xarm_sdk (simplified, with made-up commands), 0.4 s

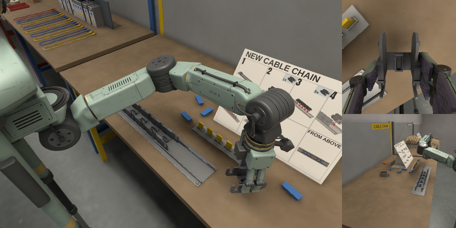R 545 -464 102, 1 -1 -100, -62 -78 0, 57. Base. Camera 182 -585 643, 47 57 -67, 75 -67 -4
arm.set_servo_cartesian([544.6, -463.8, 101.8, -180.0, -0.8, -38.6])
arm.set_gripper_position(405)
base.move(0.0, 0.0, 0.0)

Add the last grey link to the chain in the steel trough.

arm.set_servo_cartesian([537.4, -389.0, 102.5, -179.9, -0.3, -3.1])
arm.set_gripper_position(338)
base.move(0.2, -0.3, 0.0)
